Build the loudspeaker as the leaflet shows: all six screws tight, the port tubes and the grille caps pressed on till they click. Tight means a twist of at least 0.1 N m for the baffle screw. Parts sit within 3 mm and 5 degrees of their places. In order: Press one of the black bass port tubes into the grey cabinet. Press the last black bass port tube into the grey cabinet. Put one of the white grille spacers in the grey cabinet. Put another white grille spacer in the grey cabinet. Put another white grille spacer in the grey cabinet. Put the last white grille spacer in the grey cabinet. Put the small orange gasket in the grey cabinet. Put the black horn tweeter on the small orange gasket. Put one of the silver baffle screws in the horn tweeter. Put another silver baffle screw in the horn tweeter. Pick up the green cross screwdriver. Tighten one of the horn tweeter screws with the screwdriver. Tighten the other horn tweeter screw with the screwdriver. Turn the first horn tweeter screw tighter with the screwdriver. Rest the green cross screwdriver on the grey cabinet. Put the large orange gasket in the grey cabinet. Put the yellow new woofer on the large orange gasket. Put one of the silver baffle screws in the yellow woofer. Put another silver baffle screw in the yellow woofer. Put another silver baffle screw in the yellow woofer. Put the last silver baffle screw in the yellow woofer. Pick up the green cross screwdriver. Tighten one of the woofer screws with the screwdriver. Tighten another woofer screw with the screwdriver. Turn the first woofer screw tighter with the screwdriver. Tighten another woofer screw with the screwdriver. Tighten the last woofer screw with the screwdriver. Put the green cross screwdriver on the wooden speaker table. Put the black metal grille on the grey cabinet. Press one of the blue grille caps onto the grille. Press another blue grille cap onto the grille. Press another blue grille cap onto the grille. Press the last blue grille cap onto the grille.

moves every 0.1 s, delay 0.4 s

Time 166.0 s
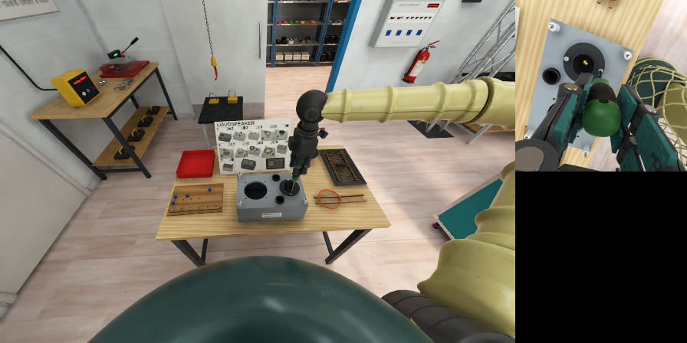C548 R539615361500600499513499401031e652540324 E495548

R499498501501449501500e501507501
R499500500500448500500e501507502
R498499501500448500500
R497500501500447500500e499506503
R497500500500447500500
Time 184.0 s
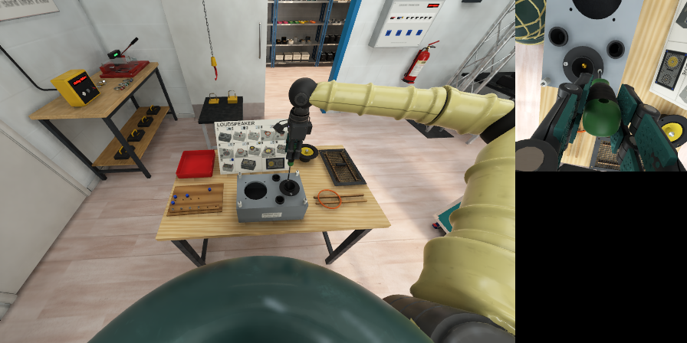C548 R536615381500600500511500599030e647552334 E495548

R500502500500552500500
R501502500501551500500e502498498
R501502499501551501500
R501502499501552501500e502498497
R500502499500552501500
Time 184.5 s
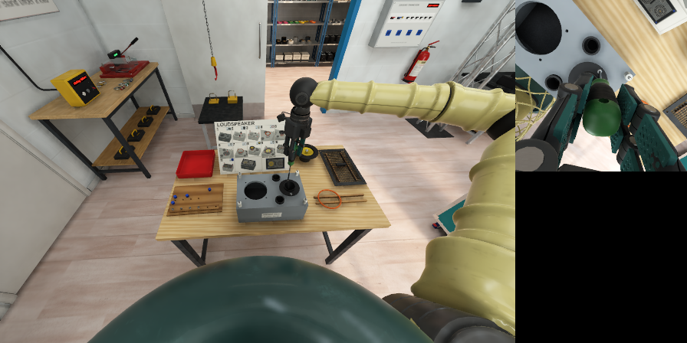C548 R537615382500600500588500548030e647549333 E495548

R500502499500552501500e500497498
R500502499501551501500
R500502499501551501500e502498497
R499502499501552501500
R499502499501552500500e501497498
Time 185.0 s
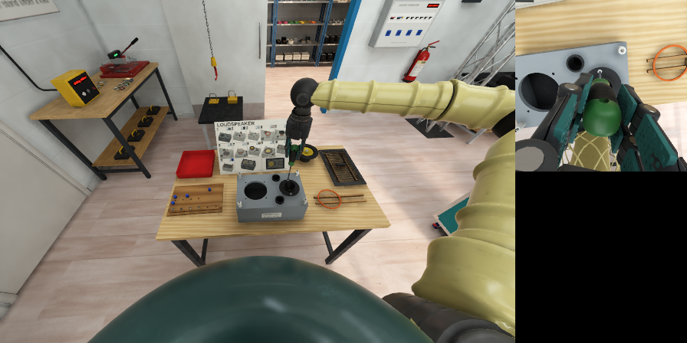C548 R538615382501600500590499457030e647547332 E495548

R499502499501544500500
R500502499501524500500
hold
R500502500501501500500
hold
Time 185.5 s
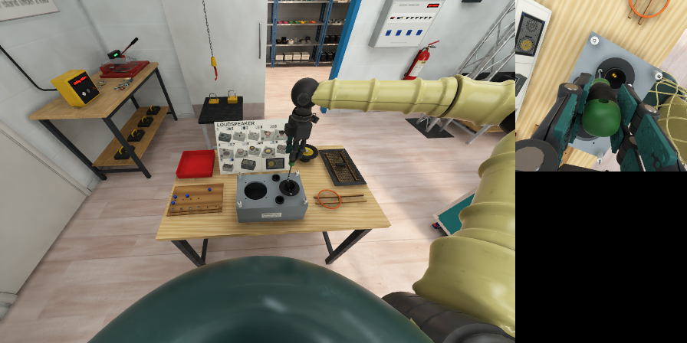C548 R538615381500600499526499403030e647544331 E495548

hold
R500499501501481500500e501503500
R500496502501462500500
R500496502500453500500e501505501
R499497502501450500500e500507502
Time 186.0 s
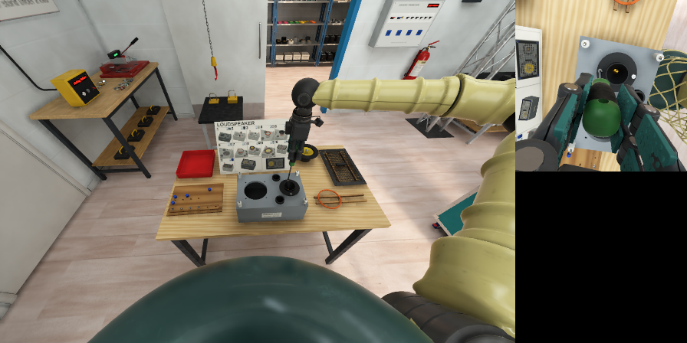C548 R538615380500600499495499400030e647543331 E495548

R498500501500448500500
R498499501500448500500e500506502
R497500501500448500500
R498500501500447500500e499507503
R498499501500447500500
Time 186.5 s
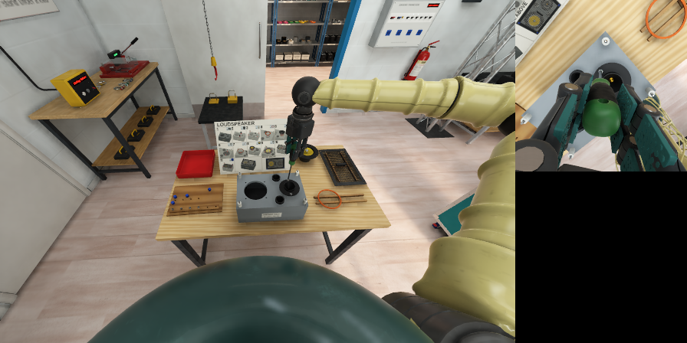C548 R538614381500600500564500423030e647545331 E495548

R497500500500448500500e501508502
R497500499500448500500
R498500499499447500500e498506503
R498499499499447500500
R498500498500448500500e499506502
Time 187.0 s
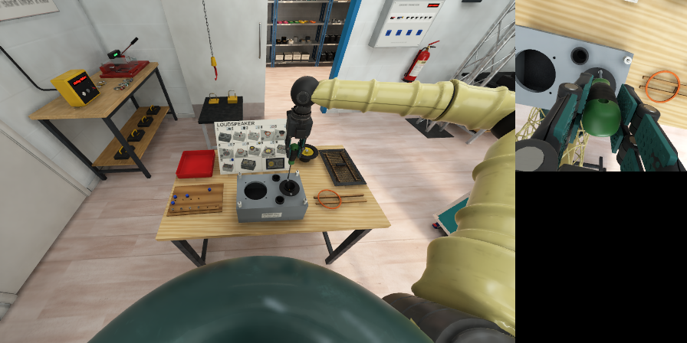C548 R537614382500600500600500510030e647548332 E495548

R498499498500448500500
R499500498500448500500e500505501
R499500498500448500500e501507501
R499500498500447500500
R500500498500447500500e501505500
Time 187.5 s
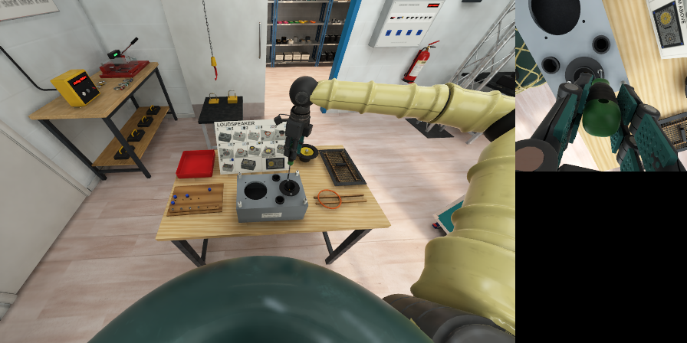C548 R536614381500600500548500588030e647551333 E495548

R500499498500448500500
R500500498500448501500e502506499
R500499498499448501500e501507500
R501500498499448500500
R502500499500447500500e500505500
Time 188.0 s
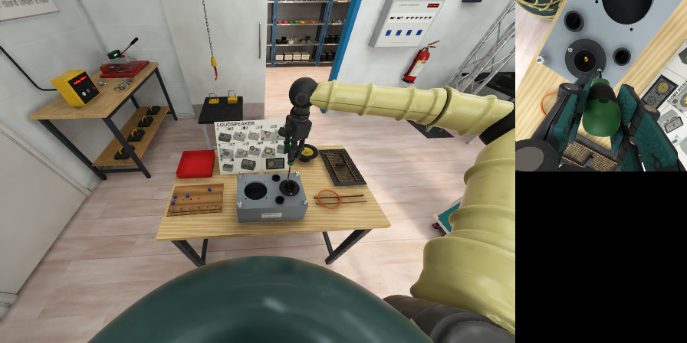C548 R536614380500600500454500589030e647554334 E495548

R502499499500451500500
R500500499500469500500
R499501500
R499503500500498500500
R499503500500503500500
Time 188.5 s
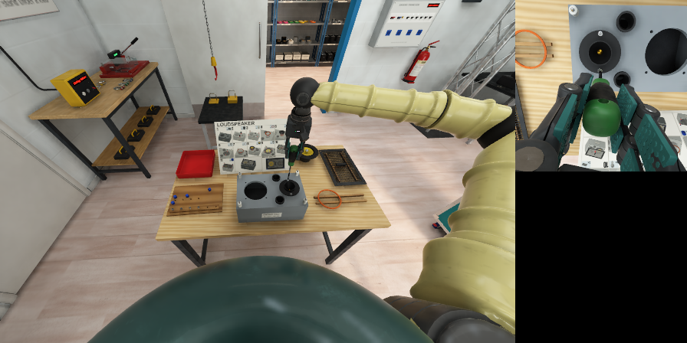C548 R537614380500600500401500512030e648556333 E495548

R499502500501521500500e499503501
R498502500501541500500
R498502501500550500500e500498500
R498502501500552500500
R498502501500552500500e500498500
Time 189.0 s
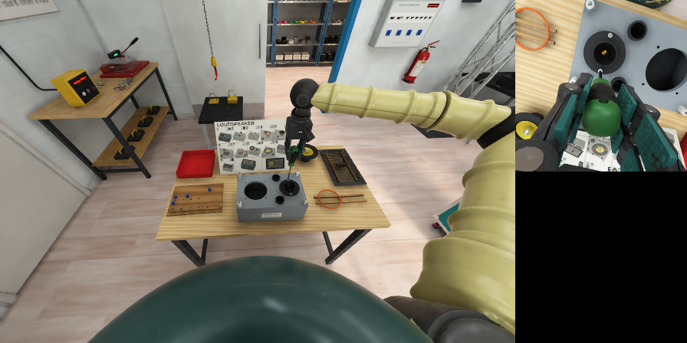C548 R537615380500600500400500495030e648557334 E495548

R499502501501552500500
R499502502500552500500e500498500
R499502502500552500500
R499502502501552500500e501497499
R499502501501552500500
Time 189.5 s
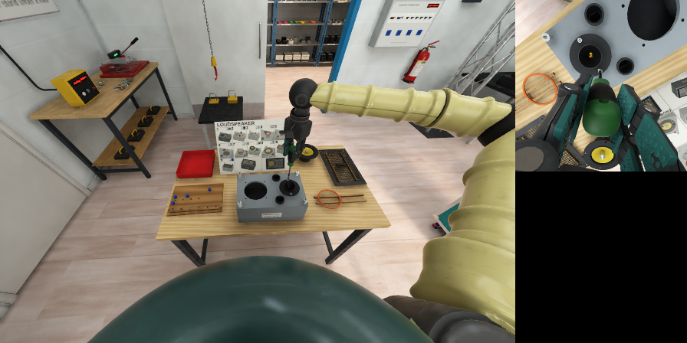C548 R536615380501600500438500578030e647555334 E495548

R500502502501552500500e499498500
R500502502500552500500
R501502501501552500500e500498499
R501502500501552500500
R501502500501552500500e503497497
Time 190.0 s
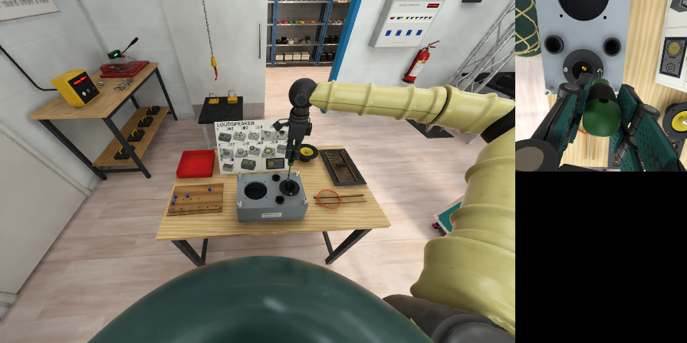C548 R536615381501600500528500596030e647553334 E495548

R501502501500551500500
R501502501500551500500e502498498
R500502500501552500500
R500502499501552500500e503497497
R500502499501551501500
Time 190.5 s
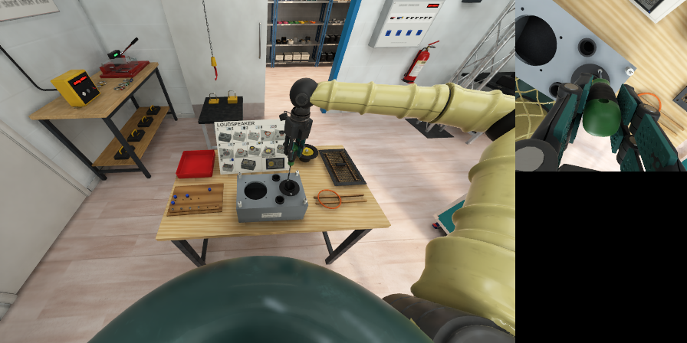C548 R537615382500600500595500532030e647550333 E495548

R500502499501551501500e502497497
R500502499501552500500
R500502499501552500500e502497497
R499502498501552500500
R499502498501551500500e501497498
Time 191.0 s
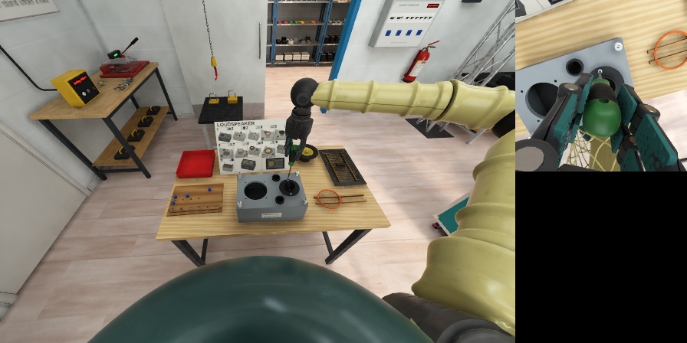C548 R538615382501600499581499442030e647548333 E495548

R499502499501536501500
R500502500501516501500
hold
hold
R500499501501482500500
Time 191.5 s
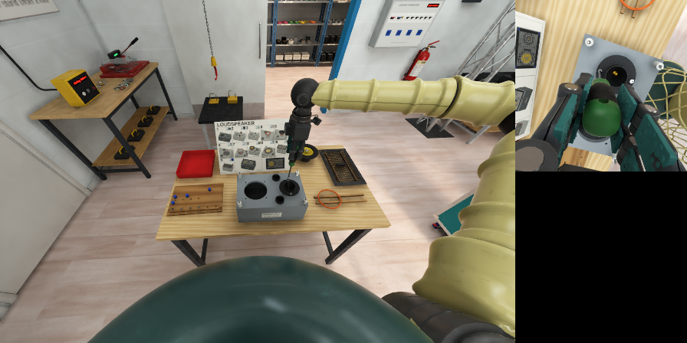C548 R538615381501600499502499400030e647545332 E495548

R500496502501463500500e501503500
R499496502500453500500e500506502
R499498502501449500500e500506502
R498500501500447500500
R498500501500448500500e500506502
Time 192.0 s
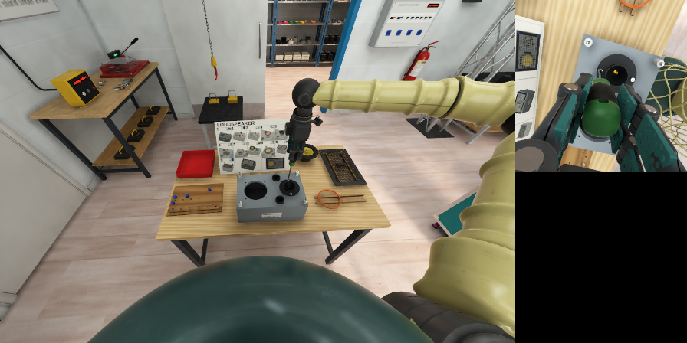C548 R538615381500600499513499401030e647544331 E495548

R498499501500448500500
R498499501500448500500e500507502
R497499500500447500500
R497501499500447500500e499507503
R497499499500448500500
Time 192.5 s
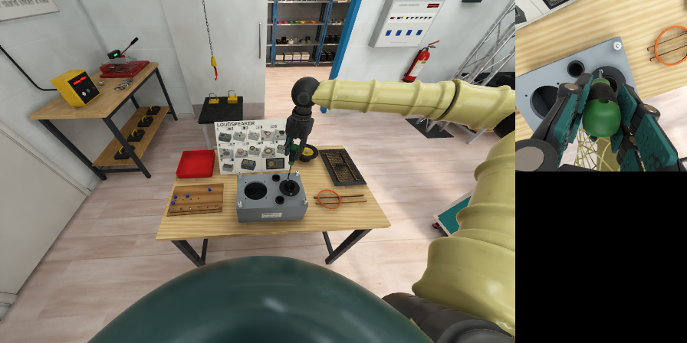C548 R538614382500600500588500453030e647547332 E495548

R498500499500448500500e499506502
R498500499500447500500
R498500499500447500500e500507502
R498500499500448500500
R499500498500448500500e500506501
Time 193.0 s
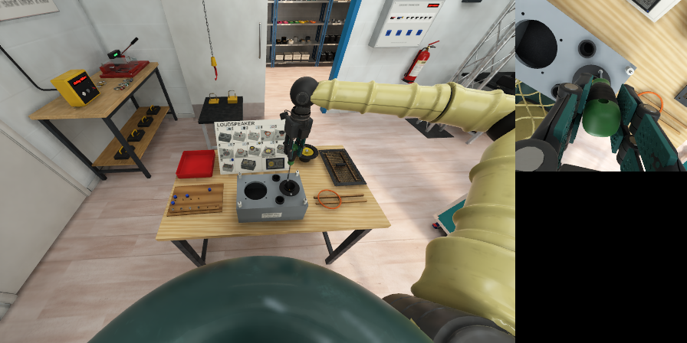C548 R537614382500600500589500546030e647550333 E495548

R499499498500448500500
R499500498500448500500e500506501
R500500498500447500500
R500500498500447500500e501506500
R500500498500448500500
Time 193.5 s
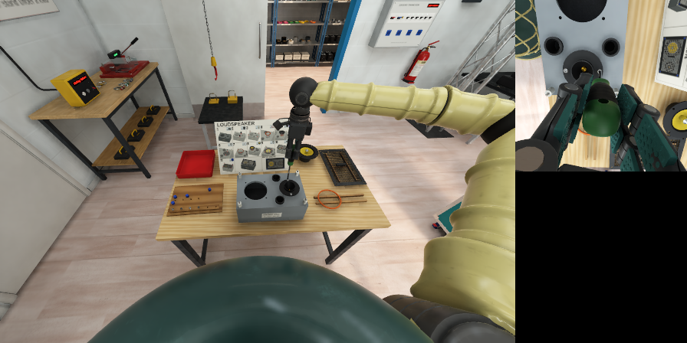C548 R536614381500600500511500599030e647553334 E495548

R501500498500448500500e501506500
R501500499500448500500
R501500499499447500500e501505500
R501499499500451500500
R500500499500469500500e501505500
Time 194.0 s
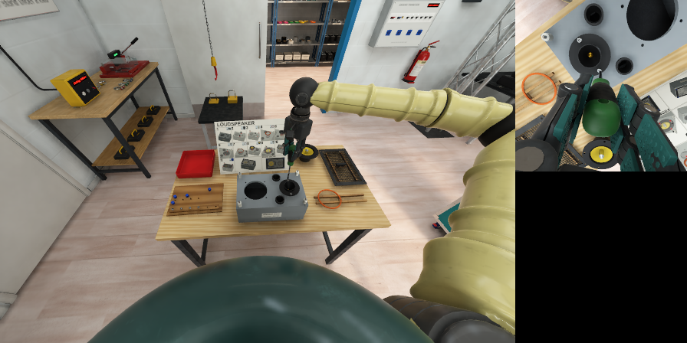C548 R536614380500600500424500565030e647555334 E495548

R500501499
R499503500
R500503500500504500500
R499503500500521500500
R498503500500540500500e500498500
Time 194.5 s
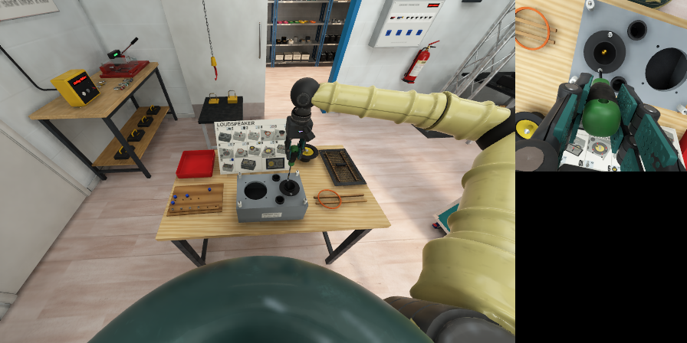C548 R537614380500600500400500494030e648558333 E495548

R497503501500550500500
R498503501500552500500e499500501
R498503501500552500500
R499503501501552500500e499497500
R499503502500552500500
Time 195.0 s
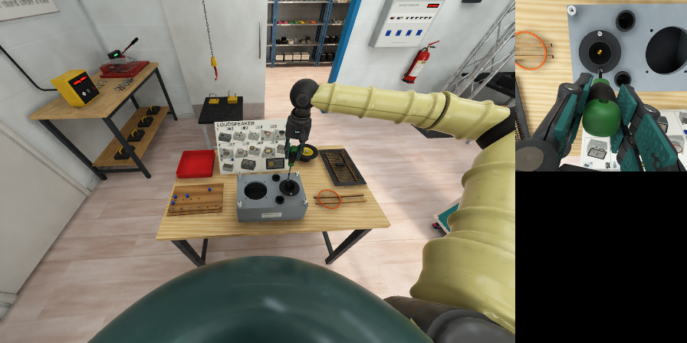C548 R537615380500600500405500532030e648557334 E495548

R499503502500552501500e499499500
R499503502501552500500
R500503501501552500500e501499499
R500502502501552500500
R500502502500552500500e499497500
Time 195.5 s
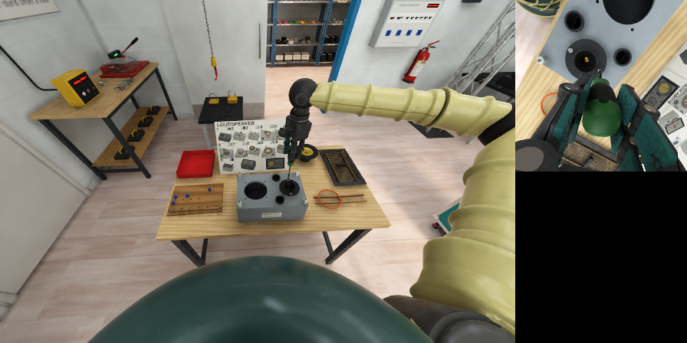C548 R536615381500600500471501596030e647555334 E495548

R500502501500553500500
R501502501501552500500e501497498
R501502500501552500500
R501502500501552500500e502498498
R501502500500552500500
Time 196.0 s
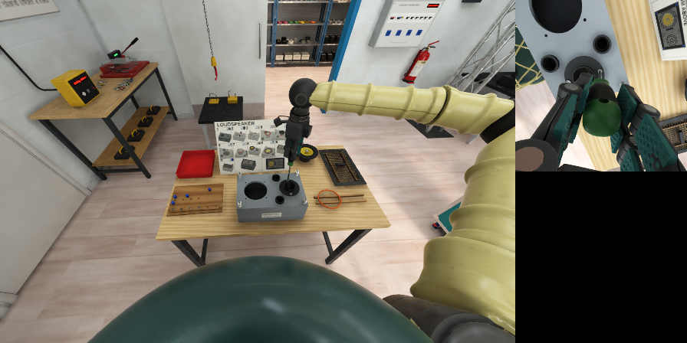C548 R537615382500600499562500579030e647553334 E495548

R501502500500552500500e501496498
R500502499501552500500
R500502499501552500500e503498497
R500502499501552501500
R500502499501552501500e502498497
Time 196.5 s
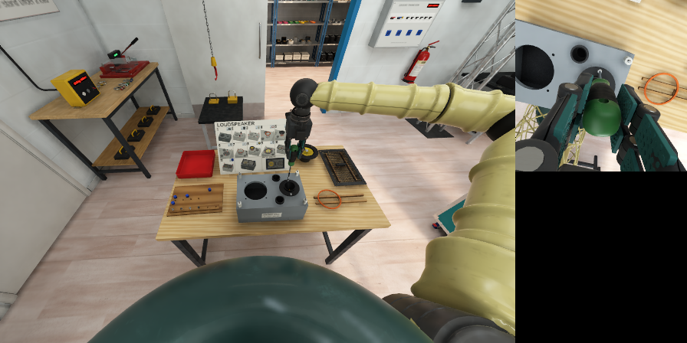C548 R538616382501600499600499495030e647550333 E495548

R500502499501551501500
R499502499501551500500e503496497
R499502499501551500500
R499502499501537500500e502498498
R500502499501517500500
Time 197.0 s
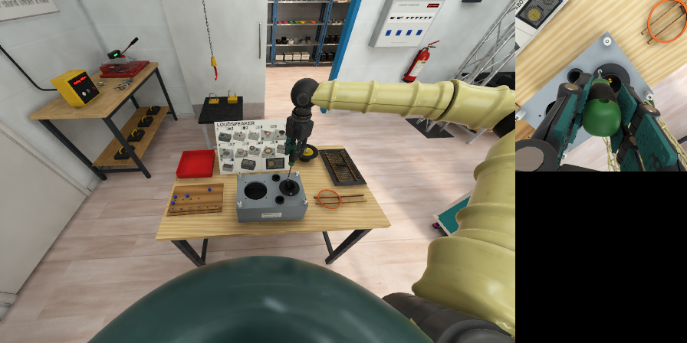C548 R538615381501600499554499416030e647547332 E495548

hold
hold
R500499501501482500500
R500496502500463500500e501503500
R499496502500453500500e502507501
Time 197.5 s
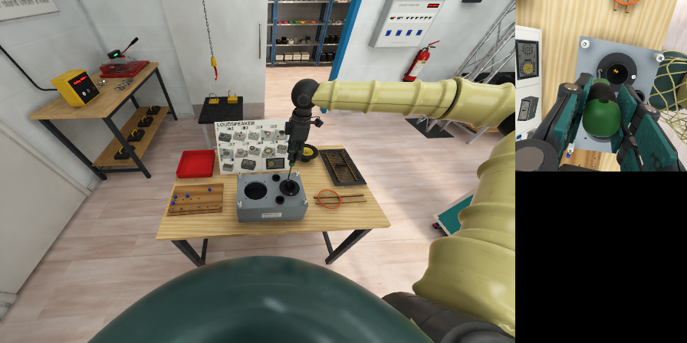C548 R538615381500600499495499400030e647545331 E495548

R499498502500449500500e502506501
R499499501500447500500
R498499501500448500500e500505502
R497500501500448500500
R498501501500448500500e500507502
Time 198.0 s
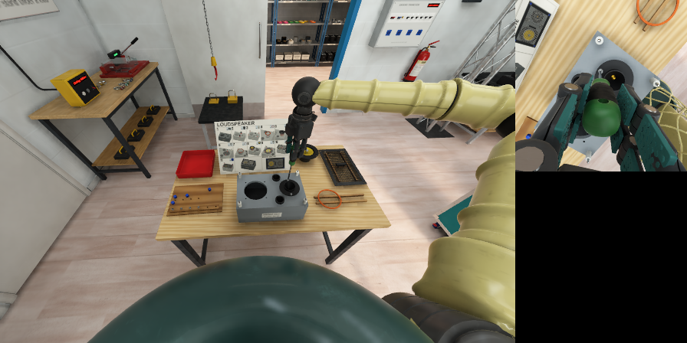C548 R538614381500600500547500412030e648547331 E495548

R497500500500447500500
R497499499500447500500e500507502
R497499499500448500500
R498500499499448500500e500506502
R498499500499447500500
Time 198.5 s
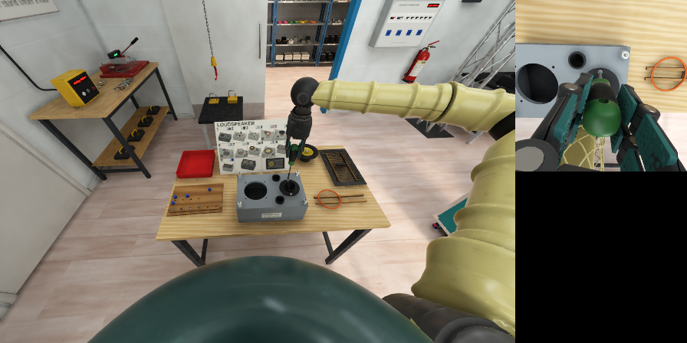C548 R538615382500600500599500490030e647549332 E495548

R498500499500447500500e501506501
R498500498500448500500
R499500498500448500500e500506501
R499499498500448500500
R499500498500447500500e500506501
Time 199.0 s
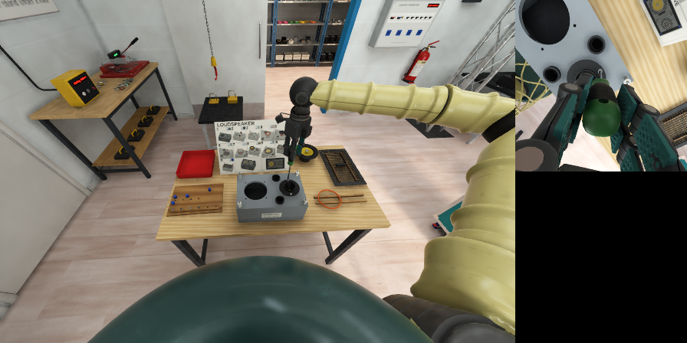C548 R537615382500600500564500577030e647552334 E495548

R499500498500447500500
R500500498499448500500e502507500
R500499498499448500500
R501500498500448501500e501505499
R501499499500448501500
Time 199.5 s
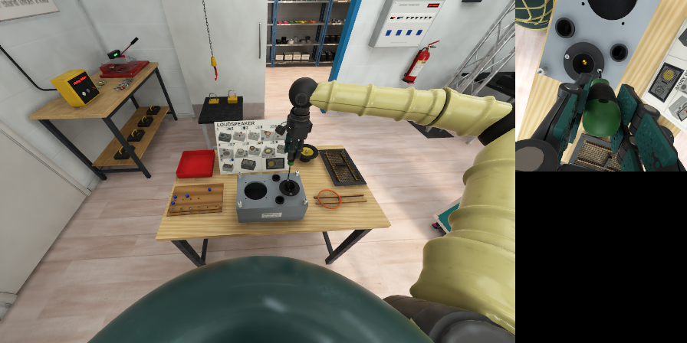C548 R536614381500600500481500598030e647555334 E495548

R501499499500447500500e503507499
R501500499500451500500
R500502499500469500500
R500501500
R499502500500498500500
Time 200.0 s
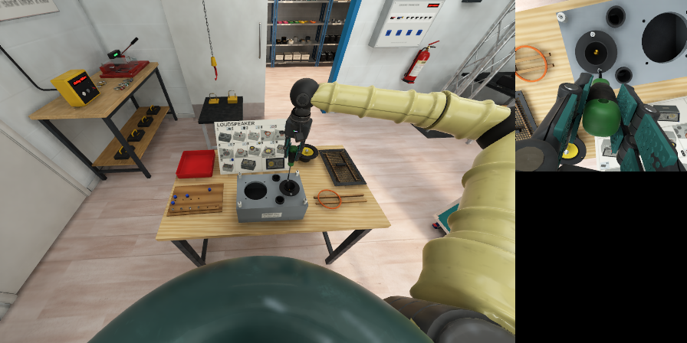C548 R537615380500600500405500531030e648557334 E495548

R499503500500503500500
R499503500500521500500e500500500
R498502501501541500500e499501501
R498502501501550500500
R498502501500552500500e500498500
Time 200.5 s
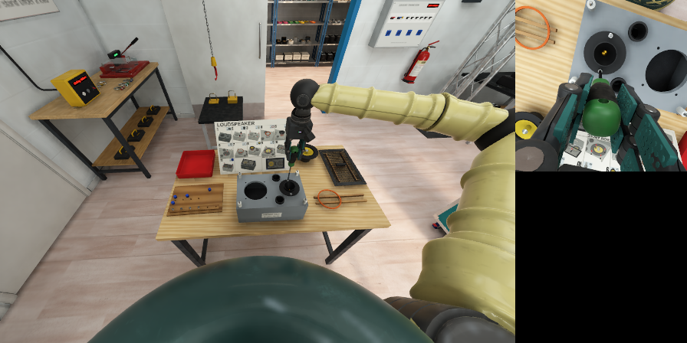C548 R537615380500600500400500494030e648558334 E495548

R498502501500552500500
R498502501501552500500e499496500
R499502502501552500500
R499502502500552500500e500498500
R500502502500552500500
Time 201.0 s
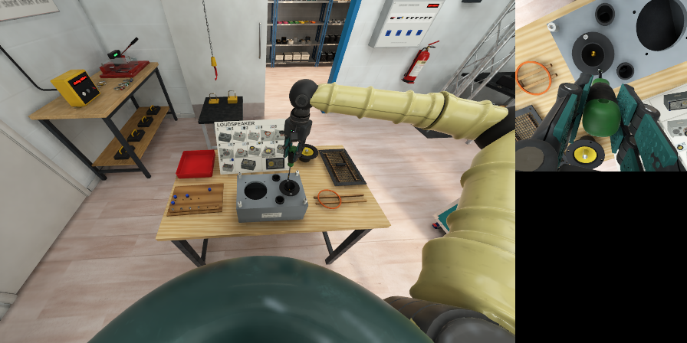C548 R537615380500600500424500565030e648557334 E495548

R500502501501552500500e501499499
R500502501501552500500
R500502501501552500500e500497499
R500502501500552500500
R501502501500552500500e502498498
